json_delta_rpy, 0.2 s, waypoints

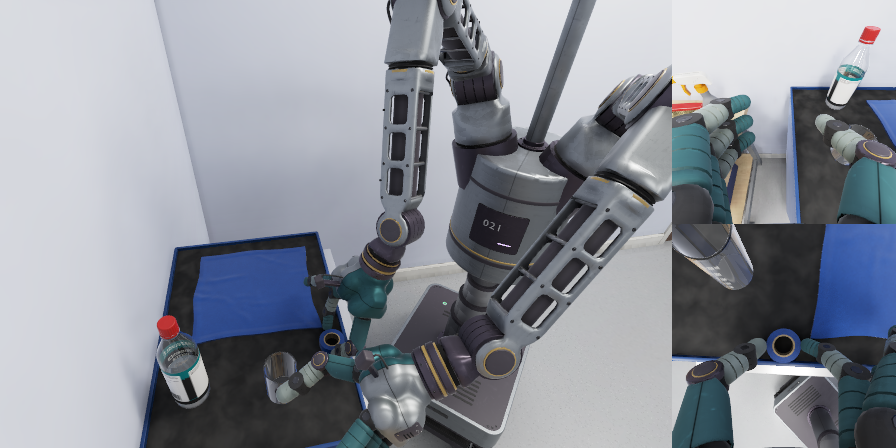R 723 -229 31, 27 -27 -92, -66 -75 2, 59, tips 0 -46 232, 37 164 206, 0 42 235, -37 164 207. L 1000 -127 162, 64 -64 -43, -70 -71 0, 110, tips 0 71 232, 37 -68 235, 0 -68 235, -37 -68 235. Camera 1224 85 834, -67 -42 -61, -55 84 2

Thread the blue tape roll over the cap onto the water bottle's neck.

{"right": {"position": {"x": 0.0, "y": -0.4, "z": -0.5}, "rotation": {"roll": -0.1, "pitch": 0.1, "yaw": 0.0}, "grip": 0.21, "thumb": {"thumb_x": 0.0, "thumb_y": 7.0, "thumb_z": -2.0}, "index": {"index_x": 0.0, "index_y": -10.0, "index_z": 8.0}, "middle": {"middle_x": 0.0, "middle_y": -11.0, "middle_z": -3.0}, "ring": {"ring_x": 0.0, "ring_y": -10.0, "ring_z": 8.0}}, "left": {"position": {"x": 0.2, "y": -0.1, "z": -0.3}, "thumb": {"thumb_x": 0.0, "thumb_y": 0.1, "thumb_z": -0.1}, "index": {"index_x": 0.0, "index_y": -0.3, "index_z": 0.0}, "middle": {"middle_x": 0.0, "middle_y": 0.3, "middle_z": 0.0}, "ring": {"ring_x": 0.0, "ring_y": -0.4, "ring_z": 0.0}}}
